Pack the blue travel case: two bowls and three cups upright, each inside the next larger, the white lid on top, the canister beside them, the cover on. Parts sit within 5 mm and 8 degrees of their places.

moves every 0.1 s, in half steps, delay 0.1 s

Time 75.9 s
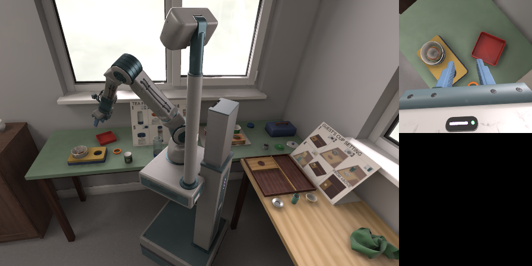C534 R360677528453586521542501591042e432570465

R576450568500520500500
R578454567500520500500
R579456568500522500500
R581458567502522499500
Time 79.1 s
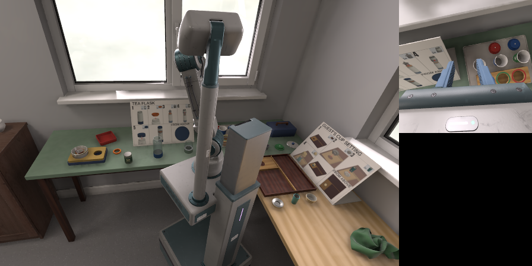C534 R518646576496585553600500507042e492559471

R497502500 B483501472
B491501487
R496500501 B501501491
B514500483
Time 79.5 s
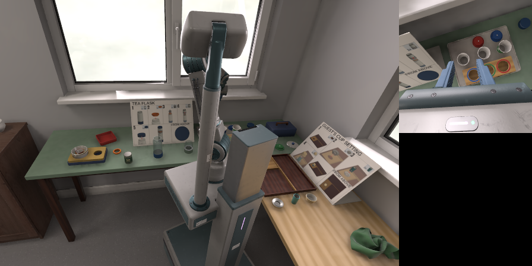C534 R534647569501585553600501498042e499559467

B526500463
R501502504 B537499445
R502502503 B544498433
B547497428
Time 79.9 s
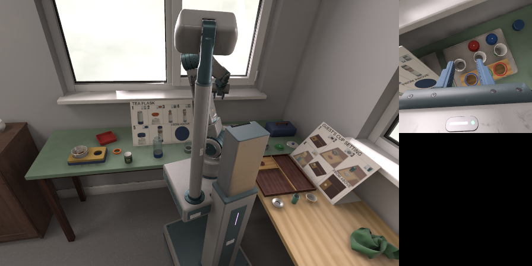C534 R541646578505585553599500490042e498559479

B547497429
B542497437
B534498450
B523499467
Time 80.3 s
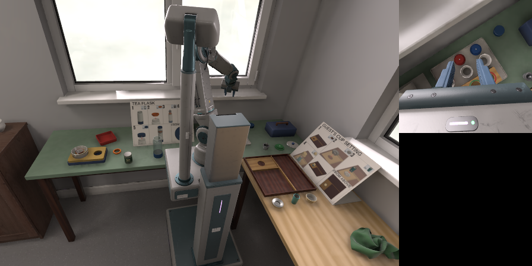C534 R562647592515585551595500470042e500559503

B511499485
R498498497
hold
hold
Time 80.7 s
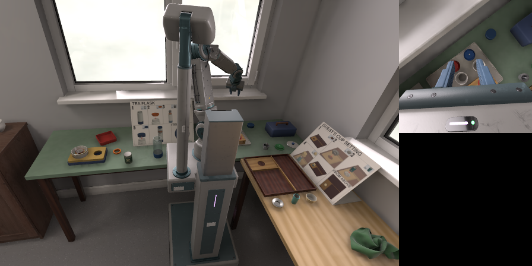C534 R569647595519585549593500464042e501559511

hold
hold
R500500500
hold
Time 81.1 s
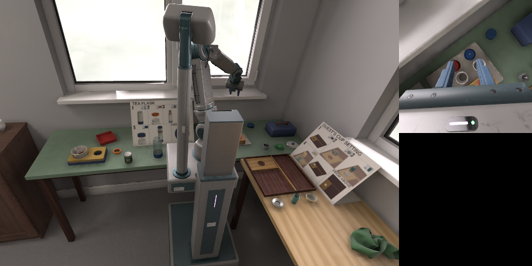C534 R569647595519585550593500464042e501559511

hold
hold
R524512495500504500500 B500500500
R550524487500510500500
R576536481500516500500
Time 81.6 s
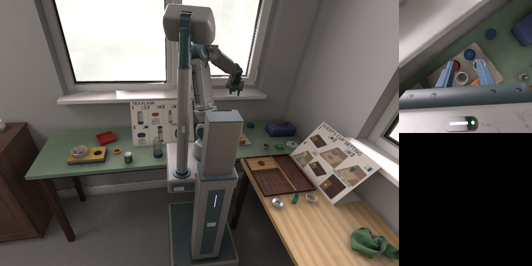C534 R570648595519585549593500464042e502559512

R590542477500520500500
R599546475502520499500
R601548474502520499500
R599548472500520500500
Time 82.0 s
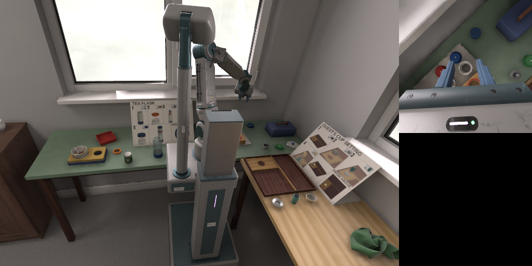C534 R589656591526585547587500451042e511562521

R599546475500520500500
R599546475502522499500e553538563
R599546472500522497500
R598548474500520497500
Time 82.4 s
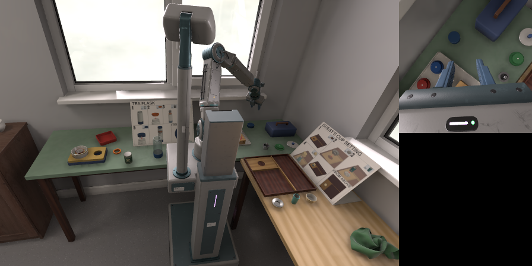C534 R611667585532585542579501438042e523568535

R599546472502520499500
R599546472502522499500
R598546474499522498500
R599546475499520498500
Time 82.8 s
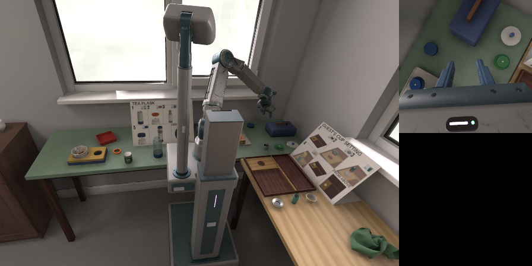C534 R632677579539584537568500427042e537579546

R598546474502520499500
R598546474502520499500e569566528
R598546474500520497500
R599548475499520498500
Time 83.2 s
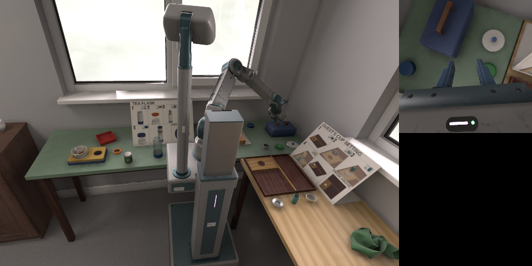C534 R654688574545584530556500417042e553592553

R598546474499522498500
R594548474500520497500
R586548478500516497500
R564546485502510499500
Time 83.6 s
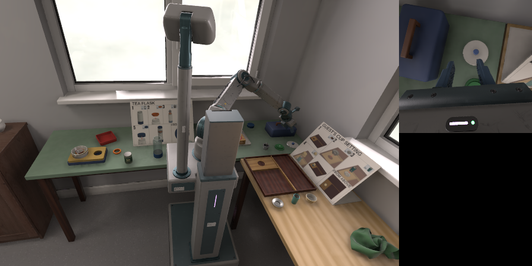C534 R675699568549584523543500410042e568608555

R537538492502506499500
R513520498
R503506500499500498500
hold
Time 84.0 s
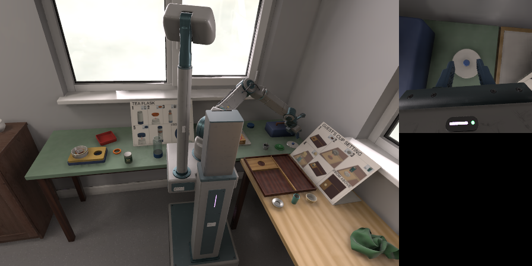C534 R684707566550584521538500407042e576618554

hold
R500498500
hold
R504512502
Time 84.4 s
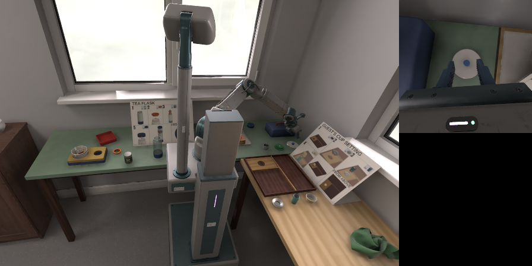C534 R684707566551584520538500408042e576618554

R511534504
R514556505
R512568503
R510562503
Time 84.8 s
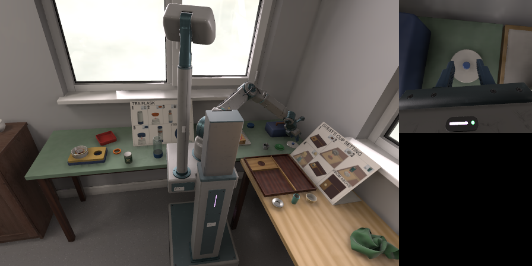C534 R686715567551584520538500407042e579623554

R507546502
R504526502
R502510499
hold
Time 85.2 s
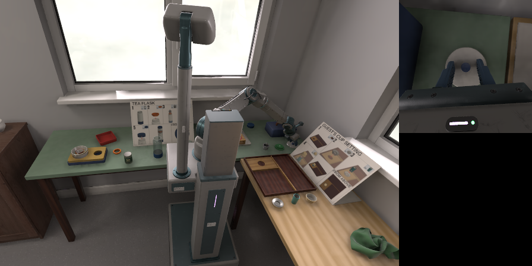C534 R688724567551584520538500407042e582630553

hold
hold
R498500501500500500468
hold
hold
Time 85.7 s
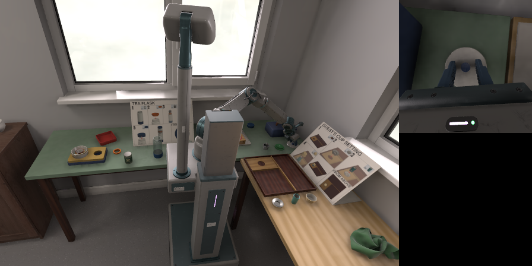C534 R688724567551584520538500407021e582630553

hold
R502484499
R502460499
R494428502
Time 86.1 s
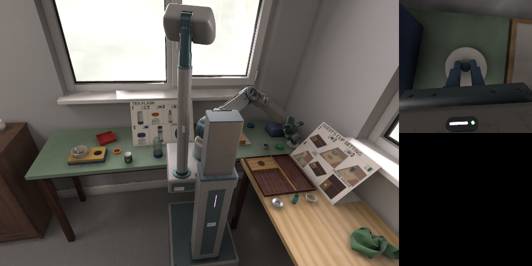C534 R688722567551584520538500407017e582630553

R482398503500496500500
R461384512501492502500
R436390515500488500500
R411406525498484501500
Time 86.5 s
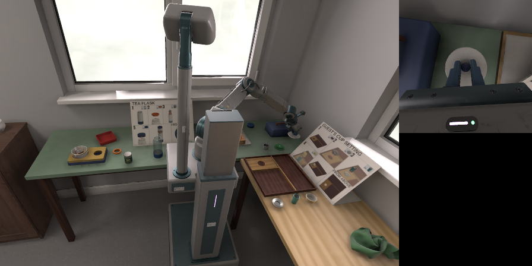C534 R682701568550584523542500409017e575616554

R392424529498480501500e410412503
R381436532500478500500
R379442532500476500500
R377442533500476503500
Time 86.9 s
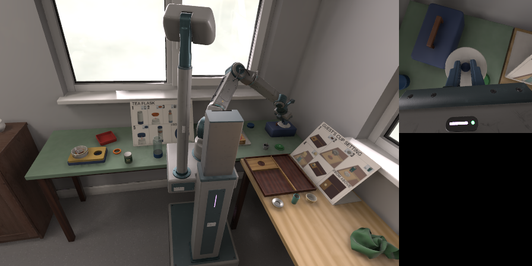C534 R659684575547583530555500416017e557596554

R377444533500476503500
R377444533498476501500
R377444533498476501500
R377444533500476500500
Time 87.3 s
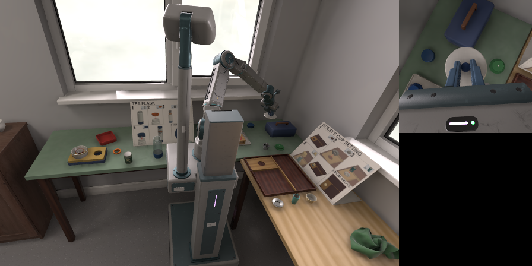C534 R632672581540584538569500427017e538579546

R374446532500476500500e415448441
R373448531498474501500
R373452534498474501500
R373456531500474500500
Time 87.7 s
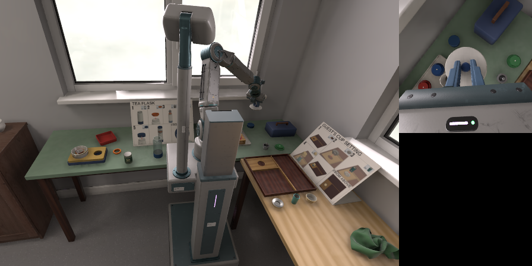C534 R605660588532584544581500441017e520567533

R370458530500472500500
R367460530498470501500
R367464530498470501500
R366470529500468500500
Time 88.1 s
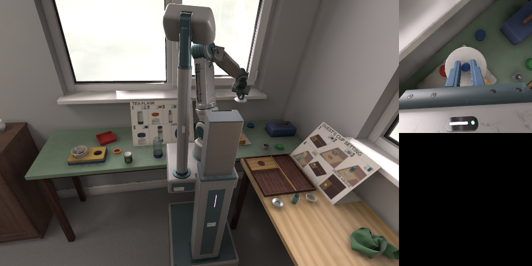C534 R577651594522584550591500459017e508560516

R365474527501468502500
R363480528501466502500
R362488527500464500500
R361494522500464500500
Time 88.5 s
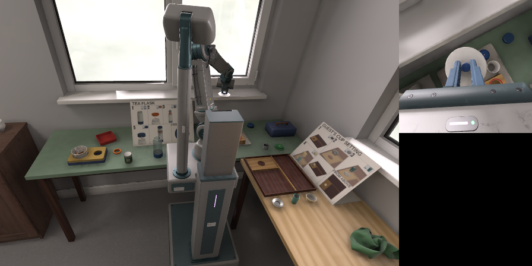C534 R548646599509584554598500483017e501557503

R362498514500464500500
R376498508500466500500
R400500503501472502500
R426500501500480503500
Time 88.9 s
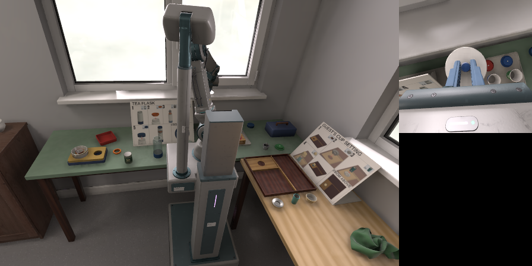C534 R520646602496584554600499508017e496557496

R450500497498486501500
R470498500500490500500
R490498500
hold
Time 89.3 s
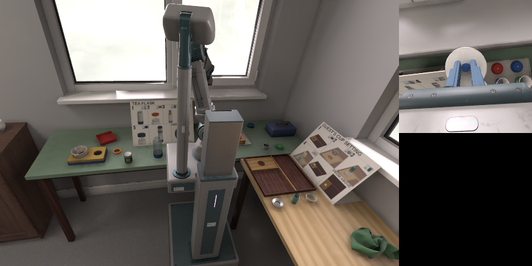C534 R510646602491584554598500518017e496557494

R500500500
hold
R479500498500494500500
R441500492500484500500
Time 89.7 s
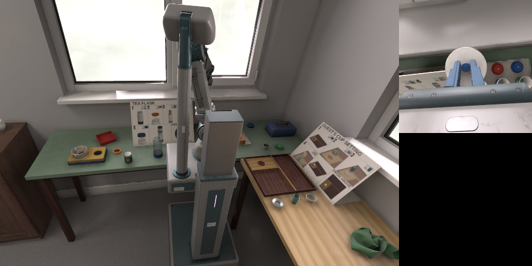C534 R510646601490584554598500518017e496557494

R404500482500474500500
R378500474500466500500
R368498464500462500500
R366498456501460502500
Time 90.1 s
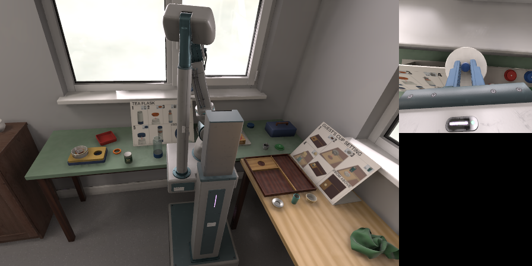C534 R488646597480584550592500538017e495556490

R370500448500462503500
R374502440498462501500e512496479
R376504436500462500500
R378510432500464500500
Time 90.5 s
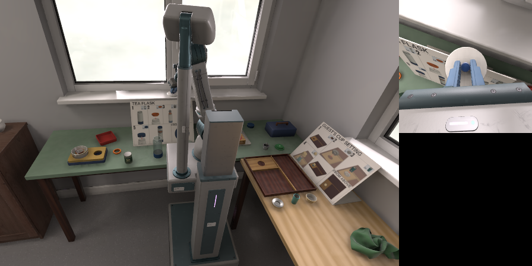C534 R460646585466584543578500563017e496556484

R380516430498466501500
R381522429498466501500
R384528430501468502500
R386534428501470502500
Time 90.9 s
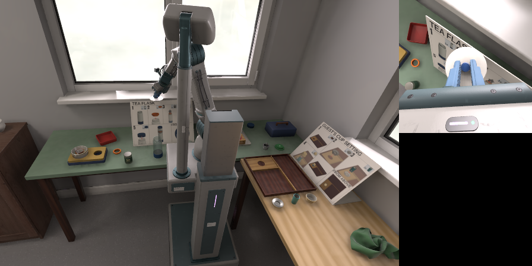C534 R434650569456584532559500580017e493557482

R387538427498470501500
R390542428498470501500
R393546428501472502500e438528491
R395550427501474502500e435532487
